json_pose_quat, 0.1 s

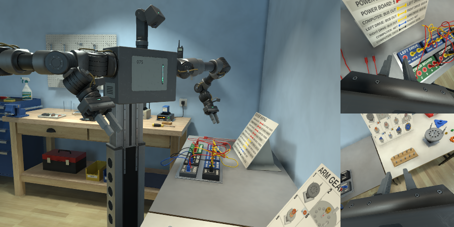R 467 -361 331, 65 30 -70, 42 -91 0, 32. L 60 618 185, 61 -5 -79, 0 -100 7, 29. Base. Camera 1151 -691 513, -76 62 -16, 63 78 3
{"right": {"position": [0.467, -0.361, 0.331], "rotation": [0.082, -0.901, -0.200, -0.377], "gripper": 0.032}, "left": {"position": [0.060, 0.618, 0.185], "rotation": [0.032, 0.946, 0.009, 0.322], "gripper": 0.029}, "base": [0.000, 0.000, 0.000]}

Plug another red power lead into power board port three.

{"left": {"position": [0.057, 0.684, 0.146], "rotation": [-0.049, 0.927, 0.169, 0.331]}}
